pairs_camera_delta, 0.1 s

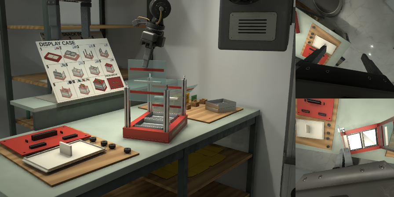R -6 -128 1279, -24 92 30, 36 -21 91, 4. L -180 -155 817, 0 98 22, -38 20 -90, 110. Base. Camera 454, 0 -98 -22

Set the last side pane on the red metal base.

R: position x=+0 y=+16 z=+4 rotation rx=-0.1 ry=+0.0 rz=+0.0 grip=-4 | L: position x=+0 y=+0 z=+0
